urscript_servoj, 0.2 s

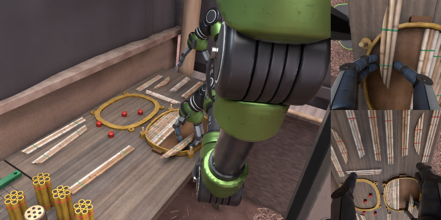R joints 49 15 118 27 -100 149, 418 -540 164, 0 0 -100, -99 10 0, 126, tips 0 -75 146, 12 74 147, -12 74 147. L joints -70 14 92 -37 -89 -127, 312 -209 24, 2 11 -99, 98 -18 0, 35, tips 0 27 146, 12 -25 147, -12 -26 147. Torso joints 597. Base. Camera 52 601 675, 34 -78 -53, -90 -43 5
servoj([0.8615, 0.2535, 2.0570, 0.4657, -1.7457, 2.5999]) # right
rq_move(0) # right
set_thumb([0.000, -0.075, 0.146]) # right
set_index([0.012, 0.074, 0.147]) # right
set_middle([-0.012, 0.074, 0.147]) # right
servoj([-1.2303, 0.2492, 1.6110, -0.6463, -1.5546, -2.2210]) # left
rq_move(183) # left
set_thumb([0.000, 0.027, 0.146]) # left
set_index([0.012, -0.025, 0.147]) # left
set_middle([-0.012, -0.026, 0.147]) # left
set_torso([0.597])
set_base([0.000, 0.000, 0.0000])

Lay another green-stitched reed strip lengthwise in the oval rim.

servoj([-1.2304, 0.2492, 1.6119, -0.6462, -1.5553, -2.2213]) # left
rq_move(208) # left
set_thumb([0.000, 0.021, 0.146]) # left
set_index([0.012, -0.020, 0.147]) # left
set_middle([-0.012, -0.020, 0.147]) # left
set_base([0.000, 0.000, 0.0001])
